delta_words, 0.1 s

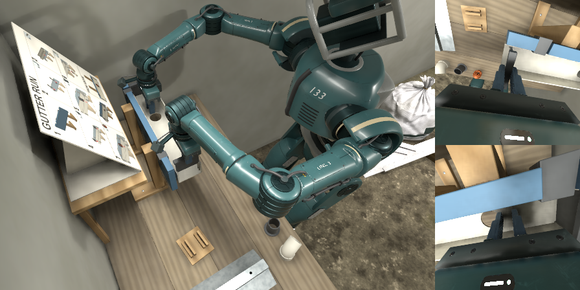R -246 845 794, -8 100 -4, -48 0 88, 20. L -88 762 516, 0 100 2, -49 -2 87, 13. Base. Camera 1043, 0 80 59, 100 0 0

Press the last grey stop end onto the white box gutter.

R down 7 tipaway 0 L left 2 down 3 away 1 tipaway 0 close 13
